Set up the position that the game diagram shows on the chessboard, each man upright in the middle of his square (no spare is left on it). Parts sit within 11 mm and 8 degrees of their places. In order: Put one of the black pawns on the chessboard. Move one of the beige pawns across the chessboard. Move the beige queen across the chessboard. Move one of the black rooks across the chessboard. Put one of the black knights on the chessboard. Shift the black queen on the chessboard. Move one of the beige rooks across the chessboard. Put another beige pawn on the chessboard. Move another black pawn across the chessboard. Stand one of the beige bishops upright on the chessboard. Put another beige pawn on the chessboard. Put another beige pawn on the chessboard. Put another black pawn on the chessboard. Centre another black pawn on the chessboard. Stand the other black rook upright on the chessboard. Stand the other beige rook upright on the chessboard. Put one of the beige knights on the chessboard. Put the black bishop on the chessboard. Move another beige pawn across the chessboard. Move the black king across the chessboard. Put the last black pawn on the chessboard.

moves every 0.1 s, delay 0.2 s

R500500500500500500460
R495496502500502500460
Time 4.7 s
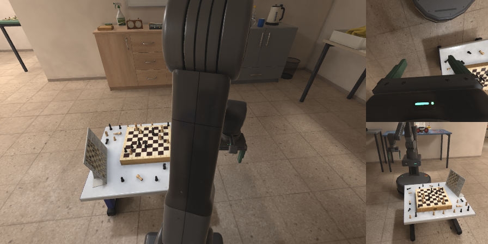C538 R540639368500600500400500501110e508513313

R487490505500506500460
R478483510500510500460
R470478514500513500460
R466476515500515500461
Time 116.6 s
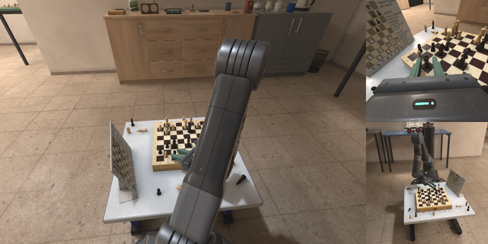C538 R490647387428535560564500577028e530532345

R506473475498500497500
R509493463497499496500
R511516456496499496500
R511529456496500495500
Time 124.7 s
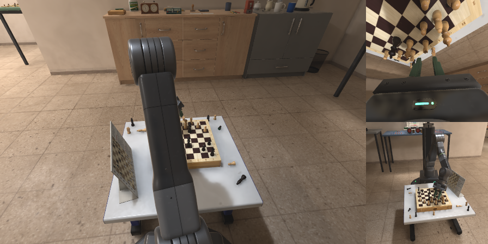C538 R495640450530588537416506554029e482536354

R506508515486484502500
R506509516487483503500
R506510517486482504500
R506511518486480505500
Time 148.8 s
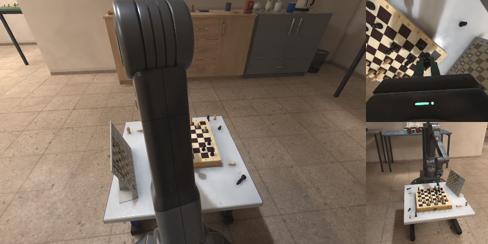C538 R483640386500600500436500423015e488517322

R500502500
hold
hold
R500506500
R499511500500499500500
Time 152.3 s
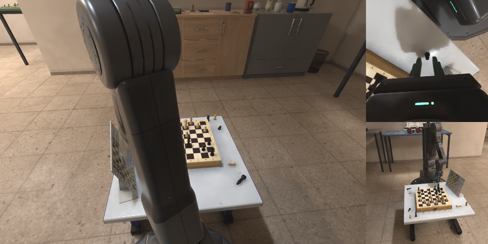C538 R476658350500600500436500423028e482515313

R500513500
hold
R500501500
R500500500
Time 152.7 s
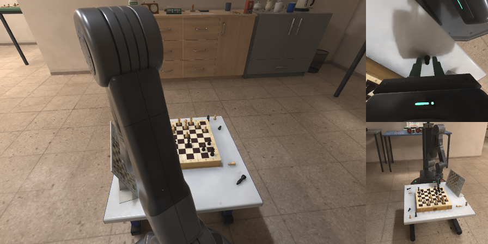C538 R476664350500600500436500423028e476518320

R500500500500500500479
hold
hold
hold
hold
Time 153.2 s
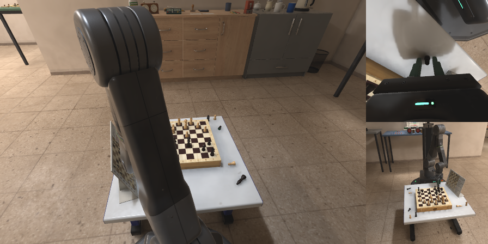C538 R476664350500600500436500423016e476518320

hold
hold
R500500500500500500496
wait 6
R502487502
R506475507
R517473520
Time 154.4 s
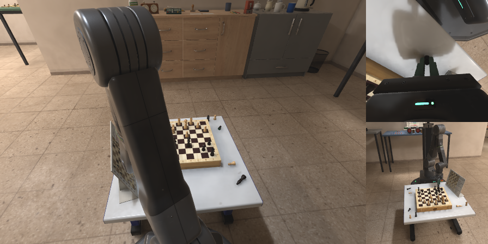C538 R476664350500600500436500423011e478517318

R528477533
R534482540
R535487542
R536490542
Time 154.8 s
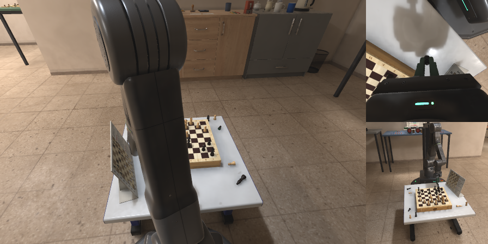C538 R484653360499600500436499423011e489514315

R536491542
R536491543
R535492543
R534494541
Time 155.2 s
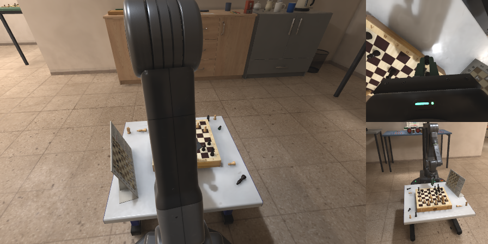C538 R500648379499600500436499423011e494517324

R531497537
R522502526
R512507514
R504505506
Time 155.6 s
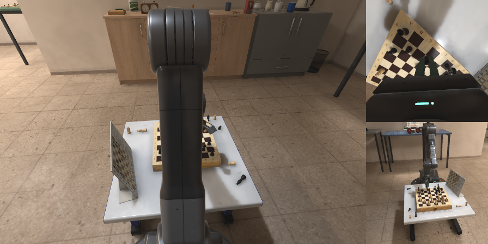C538 R514646396500600500436500423011e499521334

hold
hold
R500500499
R500501499
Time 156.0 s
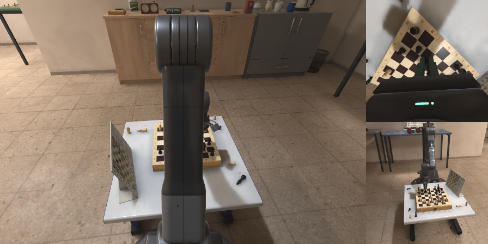C538 R516648398500600500436500423011e500522336

R499506499
R499510499
R499511499
R500508499500500500514
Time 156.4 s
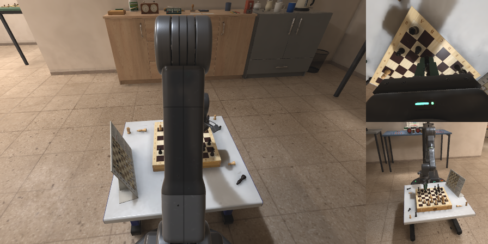C538 R516650398500600500436500423011e500523338

hold
R500500500
R500500500
hold
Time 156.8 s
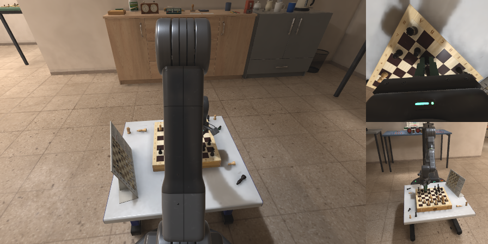C538 R515653398500600500436500423011e500524340

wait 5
R500499499
hold
hold
hold
R499487499501499500500
R497473498501497500500
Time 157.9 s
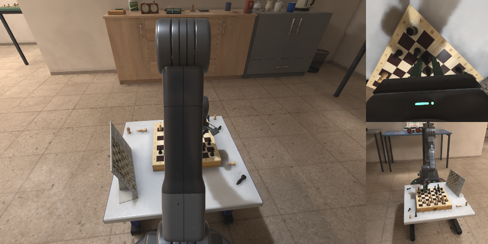C538 R516653398500600500436500423025e500524340

R493462494500490500500
R489457491499484500500
R485455490500481500500
R484457489500479500540
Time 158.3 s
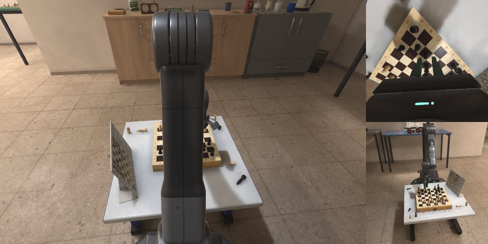C538 R513640396500600500445500417025e499518327

R484457488500478500540
R484458489500478500540
R485460489499479500540
R487464490499482500526
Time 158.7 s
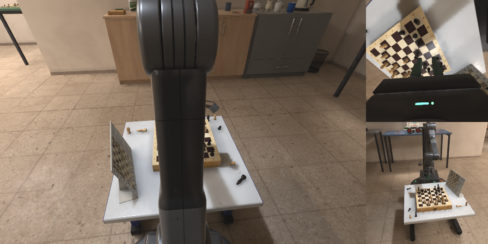C538 R506621392500600501474501403033e497513311

R490473493500487501500
R494483496500491501500
R497492498
hold
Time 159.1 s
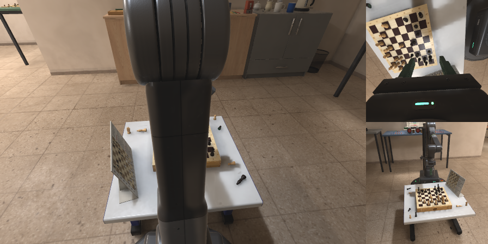C538 R501607388500600501499501400067e498511303

R500500500500500500500
hold
hold
hold
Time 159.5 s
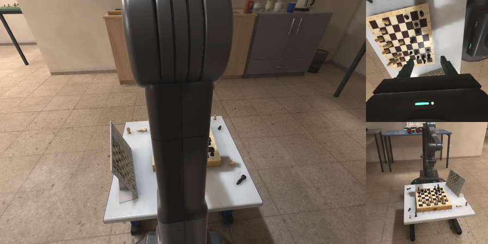C538 R501606388500600500501500400070e498511303

hold
hold
hold
hold
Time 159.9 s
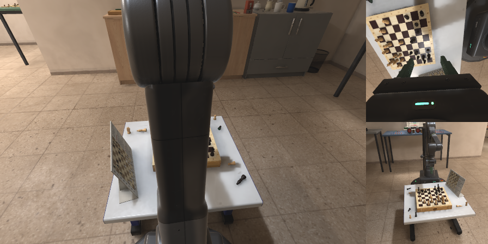C538 R501606388500600500501500400070e498511303

hold
hold
hold
hold
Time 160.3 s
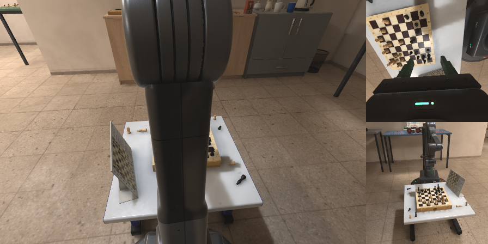C538 R501606388500600500501500400070e498511303

done
